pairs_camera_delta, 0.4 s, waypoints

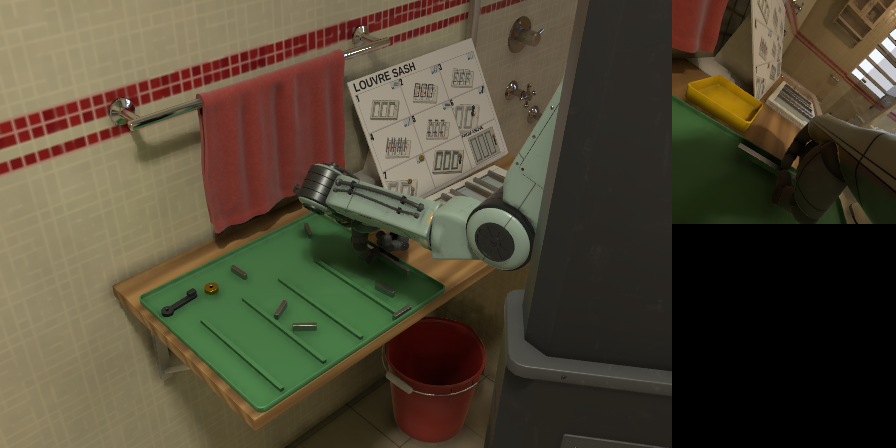R 89 63 1379, 10 79 60, 80 -43 42, 0, tips 22 44 128, 25 66 131, 8 52 81, -14 49 72. Base. Camera 832, 0 -84 -55

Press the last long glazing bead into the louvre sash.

position x=+28 y=-46 z=-1 thumb thumb_x=+1 thumb_y=+4 thumb_z=-2 index index_x=+1 index_y=-5 index_z=-2 middle middle_x=+0 middle_y=+1 middle_z=-4 ring ring_x=+0 ring_y=+2 ring_z=-5 | base forward=+0 left=+0 turn_left=+0.0
